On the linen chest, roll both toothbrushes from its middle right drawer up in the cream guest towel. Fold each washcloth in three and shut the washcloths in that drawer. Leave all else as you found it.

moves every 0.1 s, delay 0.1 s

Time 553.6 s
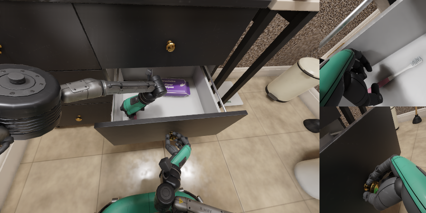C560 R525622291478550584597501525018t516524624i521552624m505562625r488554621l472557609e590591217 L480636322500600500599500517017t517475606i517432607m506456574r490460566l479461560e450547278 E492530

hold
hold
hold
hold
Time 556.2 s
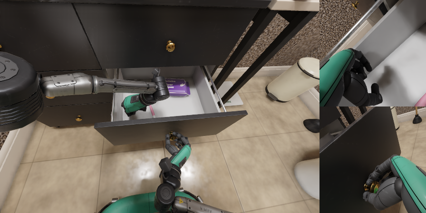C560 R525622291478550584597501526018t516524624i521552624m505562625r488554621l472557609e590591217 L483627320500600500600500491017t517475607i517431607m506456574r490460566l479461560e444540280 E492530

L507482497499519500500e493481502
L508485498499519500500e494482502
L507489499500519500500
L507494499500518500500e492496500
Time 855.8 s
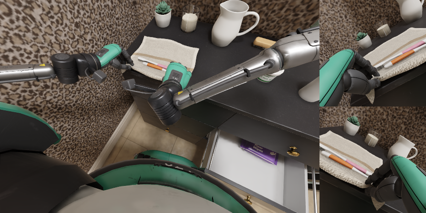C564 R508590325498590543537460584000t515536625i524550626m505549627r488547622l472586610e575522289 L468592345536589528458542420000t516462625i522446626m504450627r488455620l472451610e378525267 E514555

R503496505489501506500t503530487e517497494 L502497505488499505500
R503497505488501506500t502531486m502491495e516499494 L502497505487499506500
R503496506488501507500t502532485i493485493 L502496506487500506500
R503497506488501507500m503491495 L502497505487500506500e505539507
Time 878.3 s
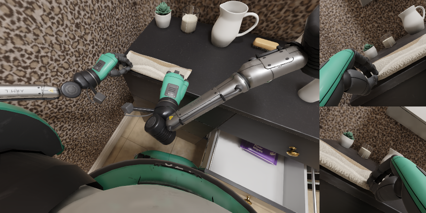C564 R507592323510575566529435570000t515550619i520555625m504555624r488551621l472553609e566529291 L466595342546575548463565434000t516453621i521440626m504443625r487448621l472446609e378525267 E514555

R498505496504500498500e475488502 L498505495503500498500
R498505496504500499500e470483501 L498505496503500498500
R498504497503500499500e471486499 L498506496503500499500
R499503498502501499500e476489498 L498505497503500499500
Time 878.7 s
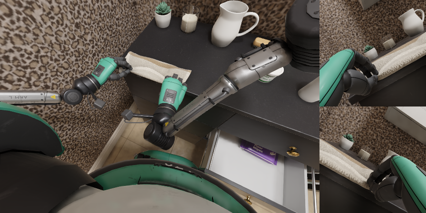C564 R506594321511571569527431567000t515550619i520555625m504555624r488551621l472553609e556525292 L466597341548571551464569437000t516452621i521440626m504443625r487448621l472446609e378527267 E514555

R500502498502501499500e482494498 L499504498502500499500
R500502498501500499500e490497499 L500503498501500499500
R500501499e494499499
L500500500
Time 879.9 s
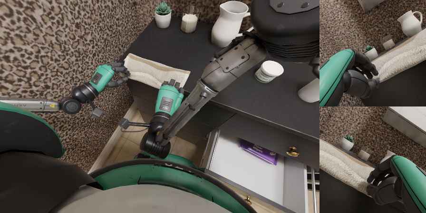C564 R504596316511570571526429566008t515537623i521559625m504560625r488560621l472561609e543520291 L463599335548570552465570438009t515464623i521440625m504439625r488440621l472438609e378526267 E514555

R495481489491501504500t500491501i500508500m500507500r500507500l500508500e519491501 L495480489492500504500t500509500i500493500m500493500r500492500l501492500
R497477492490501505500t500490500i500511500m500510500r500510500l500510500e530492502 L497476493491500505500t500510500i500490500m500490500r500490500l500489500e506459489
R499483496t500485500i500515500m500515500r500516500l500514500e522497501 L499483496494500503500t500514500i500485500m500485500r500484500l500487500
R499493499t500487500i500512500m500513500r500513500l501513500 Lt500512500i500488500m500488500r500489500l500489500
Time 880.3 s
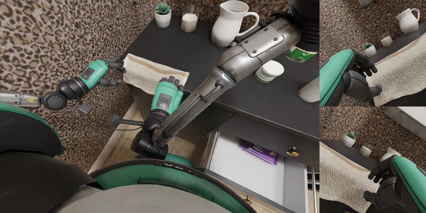C564 R501589311508579561530440574032t515524625i521570626m504570626r488570622l471572610e550516291 L461591331544578544461561431033t515477624i521430625m504429626r487430622l472427609e379510264 E514555

L500499500499500500500i500493500r500492500l500493500
Ll500496500
Ll500498500
hold
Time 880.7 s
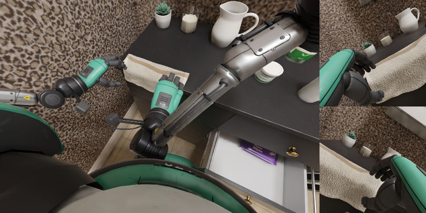C564 R501588311508579561530440574052t515513625i521580626m504581626r488580622l472583610e552516291 L461591331544579543461560430052t515486624i521420626m504420626r487420622l472418609e380508263 E514555

L500500499
hold
hold
Lt510495501i500492500m500497500
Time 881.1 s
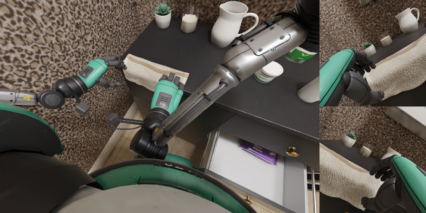C564 R501588311507579561530440574052t515513625i521580626m504581626r488580622l472583610e552516291 L461591331544579543461560430052t515487624i521420626m504420626r487419622l472417609e380508263 E514555

Lt537477496i501476497m500483502r500491501l500498499
Lt552454482i504451484m500458498r499476500l496489497
Lt543436464i505450475m500442484r497456491l492477491
Lt508432455i504468480m501452480r496452481l491472485
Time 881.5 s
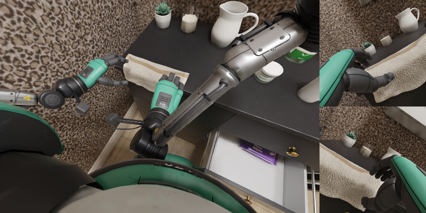C564 R501588311507579561530440574052t515513625i521580626m504581626r488580622l472583610e552516291 L461591331544579543461560430056t562456616i524382618m504389627r487402623l470410608e380508263 E514555

Lt486451465i502487489l493476483
Lt482476484i501493492m500489491r498485489l496485488
Lt490493497m500493493r499493493l498492493
Lt496499500m500495494r499495494l498495495
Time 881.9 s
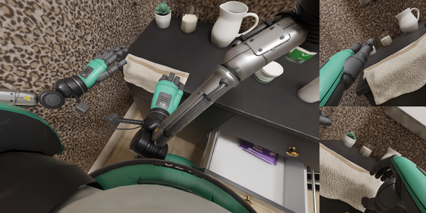C564 R501588311507579561530440574052t515513625i521580626m504581626r488580622l472583610e552516291 L461591331544579543461560430028t558397575i527359599m504351607r483361604l462381590e380508263 E514555

Rt510505501i500508500m500502500r500501500 Lr499495495l499497496
Rt538524495i501526496m500515502r499509501l499502499 Lt499499499r500497497
Rt553547481i503545486m500541498r498528499l496510497 Ll500499499
Rt542565463i505550475m501558485r497546489l491526489 Lr500500499
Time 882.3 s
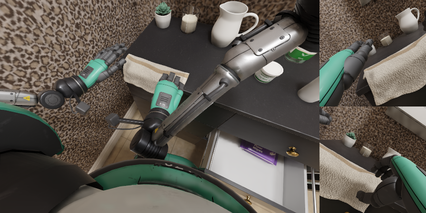C564 R501588311507579561530440574053t541526624i522597624m504590627r487586622l472584609e552516291 L461591331544579543461560430030t556396575i527357596m504347602r482355598l460378585e380508263 E514555

Rt506568454i504533480m501549480r496550478l490531482
Rt487547466i502515488r497530483l493526481 Lr500500499
Rt483524483i501507492m500510491l496516486
Rm500507492r499507493l499506494
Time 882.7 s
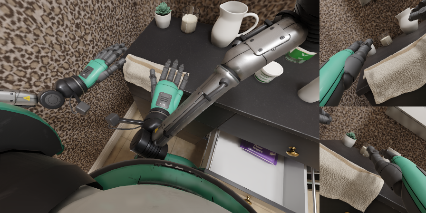C564 R501588311507579561530440574029t562600576i526639602m504647609r483639604l461618590e552516291 L461591331544579543461560430029t555396574i527357596m504347602r482355597l460377585e380508263 E514555

Rt496503499l499503497 Lr500500501
R500500501499500500500t498500501 L501500501
R501502504498499500500i500501500e508503501 L503501503500501501500
R502504507497498500500e512505501 L504504506499501503500
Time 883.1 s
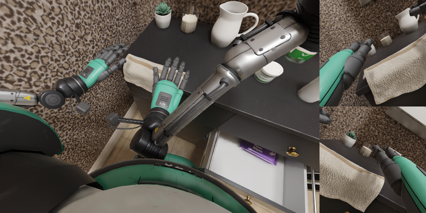C564 R501588311507579561530440574030t557603575i527643597m504653602r482645598l460623585e552516291 L461591331544579543461560430029t555396574i527357596m504347602r482355597l460377585e380508263 E514555

R503506510496498499500t500501500e514505501 L506506509498502504500
R503508512495498499500t500501499e517505501 L508508510497502505500
R502511512494497499500t500501499e520511501 L508510510497503505500
R502512512493497499500e520515500 L508511510497503506500
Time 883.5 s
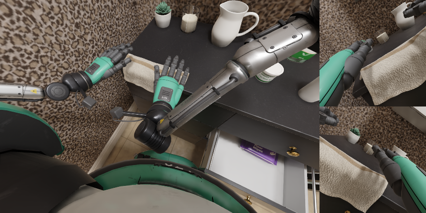C564 R502591316507583556527445579030t556604574i527644597m504653602r482645598l460623585e558518291 L464594334540583539455555429029t555396574i527357596m504347602r482355598l460377585e379512265 E514555

R503513510493497499500t501500500e522515500 L507512509497503506500
R503513508494497500500e516513499 L505513506497502505500
R502514505495498500500 L503513504498501505500
R501514502495499499500t499500500 L501513502498501505500
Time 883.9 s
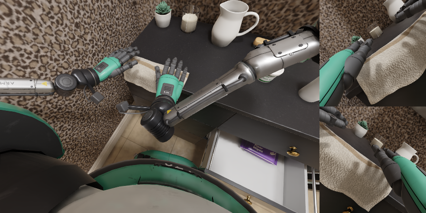C564 R503597319506587548523452585030t558603574i527644597m504653602r482645598l460623585e565523291 L466600337535587534449548429029t555396574i527357596m504347602r482355598l460377585e378519267 E514555

R500516501496500499500 L500515501498500504500
R500515500497501499500t498501500e503517500 L500515501499499503500
R500515499e505518500 L500515501499499502500
R501512500498500500500t498501500e505516499 L500512501500499502500
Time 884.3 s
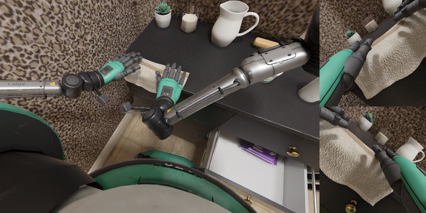C564 R503603320507590543523456587030t556604574i527644597m504653602r482645598l460623585e567528291 L466606338530590532446544428029t555396574i527357596m504347602r482355598l460377585e378525269 E514555

R501509500498500500500e505512499 L500509500500500502500
R501505500t501499500e504511498 L500505500
Rt501500500
hold
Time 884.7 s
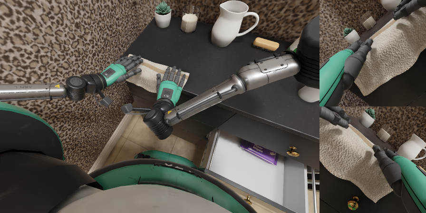C564 R503607320507591541523458588029t555604574i527644597m504653601r482645597l460623585e568534291 L466610338528590532445542428029t555396574i527357596m504347602r482355598l460377585e378530269 E514555

hold
hold
R501500501 L501500501
R501500503r501499500 L501500503i500500501
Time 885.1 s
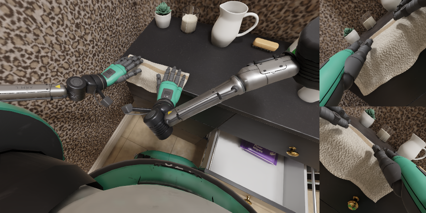C564 R503607320507591542523458588030t556604574i527644597m504653601r482645597l460623585e569534291 L466610338528590532445543428029t555396574i527357596m504347602r482355598l460377585e378530269 E514555

R502501505 L502500505
R503501507e507505498 L503500507
R505501509e510507497 L505501509
R506501510e511507497 L505501510
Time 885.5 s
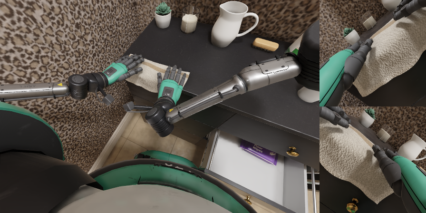C564 R504607322507591542523458588029t556604574i527644597m504653601r483644597l460623585e570535290 L467610340528590532445543428030t555396574i527356597m504347602r482355598l460377585e378533269 E514555

R505501510r500501500e510507497 L504500510500499500500i499501501
R505501510l500499501e510507497 L504501510
R505501510i500499500e509506497 L505501511
R506501510e509506497 L505502511499500501500
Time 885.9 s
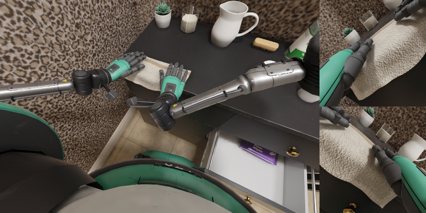C564 R507607327507591542523458588030t556604574i527644597m504653601r483646597l460623585e574538289 L469610345529590532446543428030t555396574i527355595m505347601r482355598l460377585e379539269 E514555

R505501511e509506496 L504501510i499502503
R505501511l500500499e508507496 L504501510
R505500510500500500500e508506496 L505501510i500503503
R505501509e507506497 L505502510i500502502
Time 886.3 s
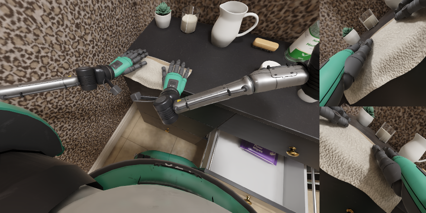C564 R509608331508591542523458588029t556604574i527643597m504653601r483645597l460622585e578540288 L472610349528591532445542428030t555396574i526355596m505347602r482355598l460377585e381544271 E514555

R505501510e506503498 L504501510i500503503
R505501511l500500501 L505501510
R505500511 L505501510
R505501510i500500501l500500501 L505500510
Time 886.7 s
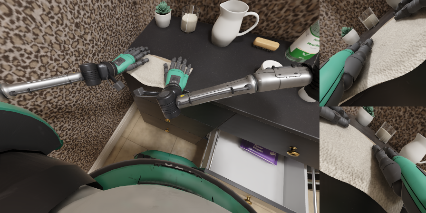C564 R511608335508591542523458588029t556604574i527643596m504653601r483645597l460623585e580541287 L474610353528591531445542428029t555396574i527357598m505347602r482355598l460377585e382548273 E514555

R505501509 L504501509
R505500508 L504500508
R504500506t499500501 L503501506
R502501504l500500499 L502501505
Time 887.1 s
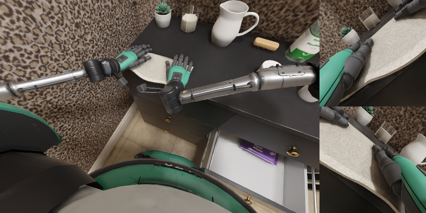C564 R513608339508591542523458588029t556604574i527644597m504653601r483645597l460623586e582541286 L476611357528591532445542428029t556396574i526358598m505347602r482355598l460377585e384550275 E514555

Li501500500
R500500501t501499500 Li501500500
Li500499500
Rt499500500
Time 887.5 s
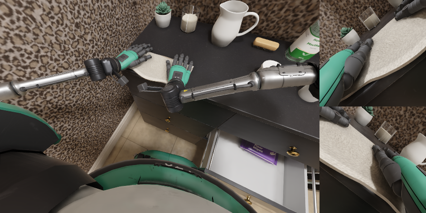C564 R513608340508591542523458588030t556604574i527644597m504653601r483645597l460623585e582541286 L476611358528590532445542428029t556396574i527357597m505347602r482355598l460377585e385551276 E514555

hold
R501501501 L500501501t500501501
R501501503t499500501 L501501502i500502502
R503501505 L502502505
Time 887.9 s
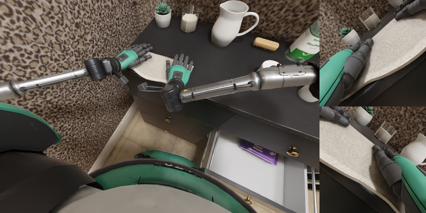C564 R513608340507591542523458588030t556604574i527643597m504653601r483645597l460623585e582541286 L476610358528590532445543428030t556396574i527355596m505347602r482355598l460377585e385551276 E514555

R504500507 L503502507
R505500509 L504501509i499502501
R505501510 L505501510
R505501510e501496500 L505502510t499500500i499501501
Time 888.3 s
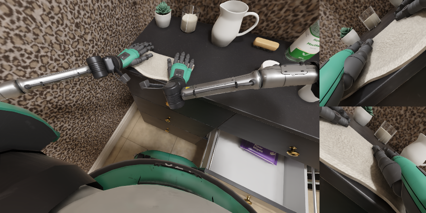C564 R515608343507591542523458588030t556604574i527643597m504653601r483645597l460623585e583541286 L478611361528590532445542428030t556397574i527358597m505347602r482355598l460377585e386553278 E514555

R505501510 L505501510
R505501511 L505502511t499500501
R506502511 L505502511
R506501511 L505502511
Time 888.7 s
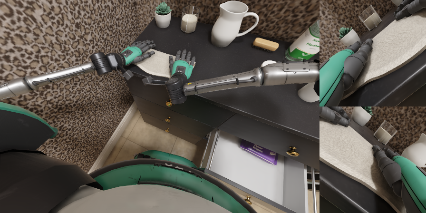C564 R517608347508590542523457588029t556604574i527643597m504653601r483645597l460623585e583540286 L480611365528590532445543428029t555396574i526357597m505347602r482355598l460377585e389555281 E514555

R506501511 L505502511i500499500
R506502511 L504502511
R505502511 L505502511
R505502511t498500501 L504503511
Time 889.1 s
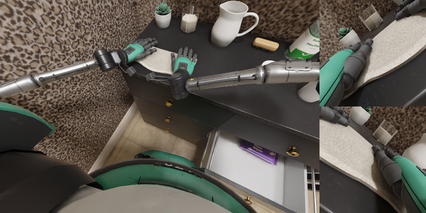C564 R519609352508590542523457588029t556604574i527643597m504653601r483645597l460623585e584540286 L482611370529590532445543428030t556396574i527355596m505347602r482355598l460377585e392556284 E514555

R506502511e499497501 L505503511
R505502510 L504503511i500502501
R505502509 L504504510i500502501
R504502507 L503504508i500502501
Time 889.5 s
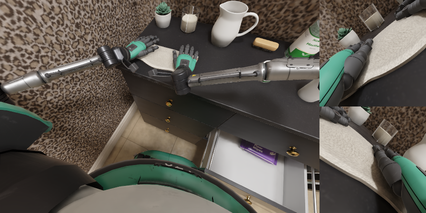C564 R521609356507590542523457587029t556604574i527643597m504653601r483645597l460623585e584539286 L484611374529590532445543428030t556396574i527356597m505347602r482355598l460377585e394557287 E514555

R503502506 L502504505i500502500
Rt498500502 L500505503
L500505502i500500497
Rt497500502
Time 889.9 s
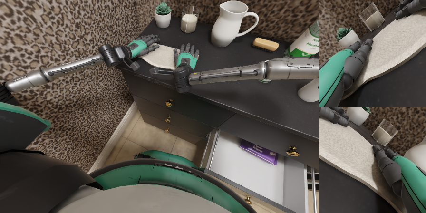C564 R521609358507590542523457587029t556604574i527643597m504653601r483645597l460623585e584539286 L484612376529590532445543428029t556396574i527359598m505347602r482355598l460377585e396558289 E514555

hold
hold
Rt498499502 L500502501t498500501i500499500
hold
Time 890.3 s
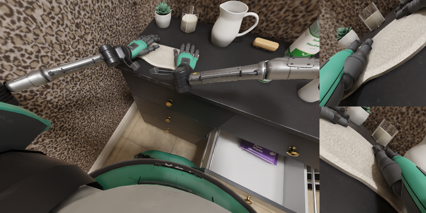C564 R521609358507590542523457587029t555604574i527643597m504653601r483645597l460623585e584539286 L485612376529590532445543428029t556396574i527357595m505347602r482355598l460377585e396558289 E514555

Lt497500501i500500502
Li500501503
Lt497500502i500502503
R501499501t497500502 L500499500t496500502m499500501
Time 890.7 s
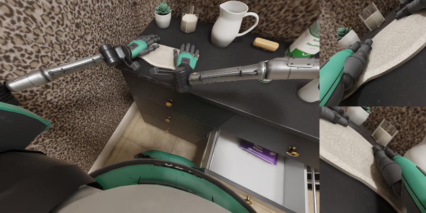C564 R521609358507590542523457587030t555604574i527643597m504653601r483645597l460623585e584539286 L485611376529590532445543428030t554396574i527356596m505347602r482355598l460377585e396558289 E514555

R501495501t496500502 L500495500
R500489501t495501502 L500489501t497500501m500500501
R500484500 L500484501499499500500
R500479500498501502500t499501500e505487499 L500479501497499500500t499499500i500499499m501500499
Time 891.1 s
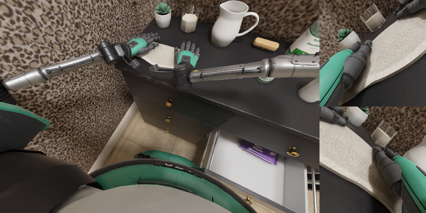C564 R522606358508591542523458588029t552604576i527643597m504653601r483645597l460623585e585538285 L485609375528591532445542428029t551396575i527358598m504346602r482355598l460377585e395557289 E514555

R500477501496502505500t503500499e505485499 L500476500494498500500t504500499m500498498
R500475502494503507500t504500498 L501475501491497500500
R501476503493504508500t502500499 L502476502489496500500t504501499m500498498
R502476505492504508500t502500499 L504476504489496501500m500498497
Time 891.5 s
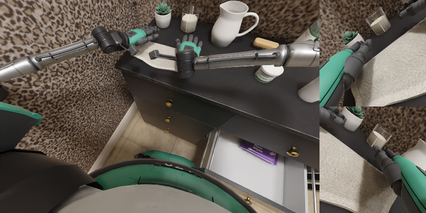C564 R522596358502593536528465589029t555604575i527643597m504653601r483645597l460623585e588533285 L485599376527593524448535422029t554396575i527357597m504346602r482355598l460377585e395551291 E514555

R502477506492504509500 L505477504489496501500
R503477506493504509500 L506477504489496500500m500500499
R503478506493504508500t501499500 L506478505489497500500m500501502
R503479507493504508500e503490498 L506479504489497501500
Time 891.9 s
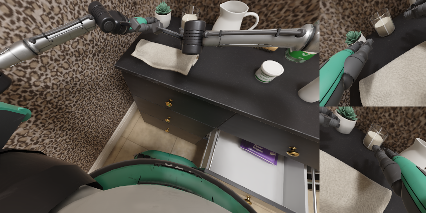C564 R522587360492596525537479591029t556604574i527643597m504653601r483645597l460623585e591529283 L487590377525596510452521415030t556396574i527357597m504345600r482355598l460377585e397548295 E514555

R503482507494503507500t499500500e502491499 L505482504491497501500
R502487505496502505500e501494499 L504487503493498500500m500501500
R501492503497502503500 L503492502495498500500m500499499
R500494502 L502494502m500500499
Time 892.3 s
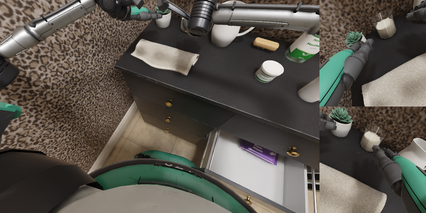C564 R523581362485597518542490590030t555604574i527643597m504653601r483645597l460623585e591526282 L489584378524597499455510411030t556396574i527357597m504347602r482355598l460377585e402547300 E514555

hold
Lm500501501
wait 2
Lt510507504i499504505m500502502
Lt522532520i497511512m500513511r501505505l501501502
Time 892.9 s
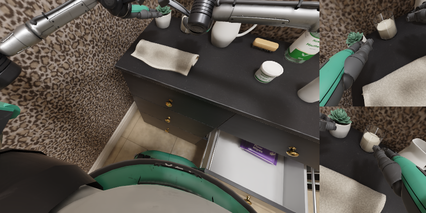C564 R523580362484597517543491590029t555604574i527643597m504653601r483645597l460623585e591526283 L489583379524597498456509411030t556396574i527357597m504347602r482355598l460377585e403546301 E514555

Lt514562538i495526521m500526518r502514513l503503504
Lt480585545i496528520m500533517r504528520l506509510
Lt442586530m500531511l509515514
Lt449553514i499514507m500522506r503520509l508512510
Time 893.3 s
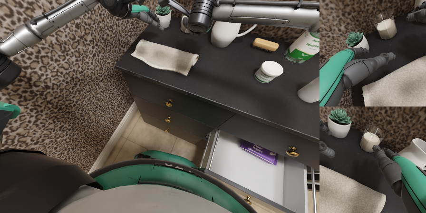C564 R523580362484597518543491590029t555604574i527643597m504653601r483645597l460623585e591526283 L489583379524597498456509411063t572454612i522380617m504372620r485370611l464381590e403546301 E514555

Lt471529499r501512504
Lt488511497r501508503l502504503
Rt501500500 Lt493506498
Rt511493504i499495505m500498503r500499501 Ll501503502
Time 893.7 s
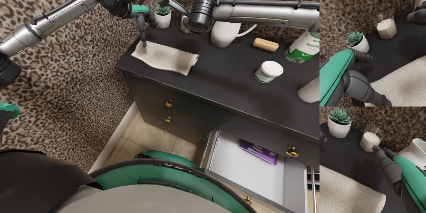C564 R523580362484597518543491590029t555604574i527643597m504653601r483645597l460623585e591526283 L489583379524597498456509411096t521510624i522394624m504394626r487391621l471393600e403546301 E514555

Rt523468521i497486514m500487512r501494506l501499502 Lr500501500l501501501
Rt514438538i495472522m500475517r502484514l503497505
Rt480415545i496471520m500466517r504474518l507491511
Rt442414530i497480512m499472512r504472516l510484515
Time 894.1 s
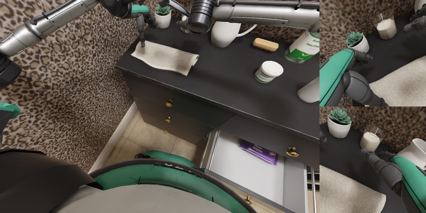C564 R523580362484597518543491590045t576575594i524629611m504640613r484638604l461622586e591526283 L489583379524597498456509411096t516512623i522394624m504394626r488393622l472396602e403546301 E514555

Ri499488506m500480507l508488510
Rt471472499m500488502r501488505l504494505
Rt489490497m500494500l502497503
Rt494497499i500498501m500497500r500496501l501496503 Lt500499500i500501500r500501500l499500500
